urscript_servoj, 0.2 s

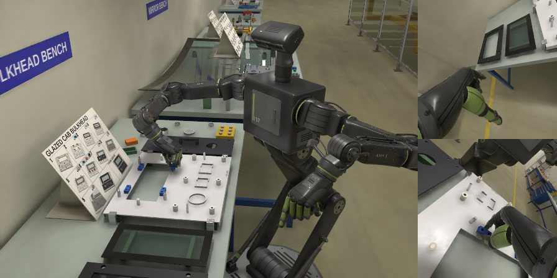R joints 77 49 -83 91 118 -92 -97, 403 -205 69, 0 0 -100, -74 67 0, 2, tips 16 36 124, 16 61 125, 7 45 62, -10 43 56, -22 41 51. L joints 107 103 -91 116 91 -68 4, 370 456 196, 1 0 -100, -99 17 -1, 71, tips 15 13 123, 16 -104 124, 6 -43 74, -10 -40 66, -21 -39 60. Torso joints 430. Base. Camera 1038 1034 846, -49 -75 -43, -83 55 -1
servoj([1.3460, 0.8532, -1.4500, 1.5895, 2.0625, -1.5973, -1.6845]) # right
rq_move(249) # right
set_thumb([0.016, 0.036, 0.124]) # right
set_index([0.016, 0.061, 0.125]) # right
set_middle([0.007, 0.045, 0.062]) # right
set_ring([-0.010, 0.043, 0.056]) # right
set_little([-0.022, 0.041, 0.051]) # right
servoj([1.8657, 1.8057, -1.5894, 2.0277, 1.5854, -1.1905, 0.0616]) # left
rq_move(66) # left
set_thumb([0.015, 0.013, 0.123]) # left
set_index([0.016, -0.104, 0.124]) # left
set_middle([0.006, -0.043, 0.074]) # left
set_ring([-0.010, -0.040, 0.066]) # left
set_little([-0.021, -0.039, 0.060]) # left
set_torso([0.430])
set_base([0.000, 0.000, 0.0000])

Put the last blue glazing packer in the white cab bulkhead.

servoj([1.3440, 0.8565, -1.4493, 1.5861, 2.0614, -1.5999, -1.6908]) # right
rq_move(255) # right
set_thumb([0.018, 0.052, 0.119]) # right
set_index([0.018, 0.046, 0.120]) # right
set_middle([0.007, 0.045, 0.063]) # right
set_ring([-0.011, 0.043, 0.056]) # right
set_little([-0.021, 0.041, 0.051]) # right
set_index([0.016, -0.105, 0.124]) # left
set_ring([-0.010, -0.040, 0.065]) # left
set_base([0.000, 0.000, 0.0005])
